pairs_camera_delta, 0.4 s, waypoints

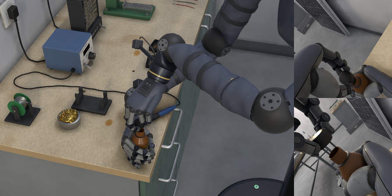R 10 156 1144, 63 61 -48, -77 44 -47, 0, tips 15 42 119, 22 50 121, 5 46 121, -13 51 119, -29 78 110. L -20 65 1111, 1 74 67, 69 -49 53, 20, tips 15 -28 124, 24 -63 126, 6 -63 125, -10 -42 56, -22 -42 51. Camera 941, -1 -74 -67

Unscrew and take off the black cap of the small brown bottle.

R: position x=+0 y=+0 z=+0 rotation rx=+0.0 ry=+0.0 rz=+0.1 thumb thumb_x=+2 thumb_y=+24 thumb_z=-12 index index_x=-2 index_y=-14 index_z=-7 middle middle_x=+0 middle_y=-2 middle_z=-1 ring ring_x=+0 ring_y=-1 ring_z=+0 little little_x=+0 little_y=+0 little_z=+0 | L: position x=+1 y=-5 z=-3 rotation rx=+0.0 ry=+0.2 rz=-0.1 grip=-15 thumb thumb_x=+1 thumb_y=-12 thumb_z=-3 index index_x=-1 index_y=+7 index_z=-2 middle middle_x=+0 middle_y=+4 middle_z=-2 ring ring_x=+0 ring_y=+1 ring_z=+1 little little_x=+1 little_y=+0 little_z=+0
